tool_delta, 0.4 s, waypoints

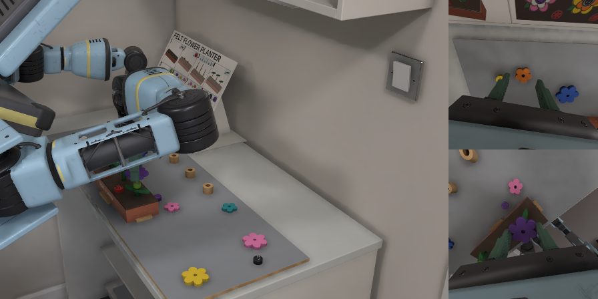R -203 665 1239, 0 100 0, 1 0 -100, 52. L -261 734 1676, 0 100 0, 34 0 -94, 54. Base. Camera 784, 1 44 90, 100 -1 0

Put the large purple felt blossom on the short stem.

R500501509500500500495 B500500500
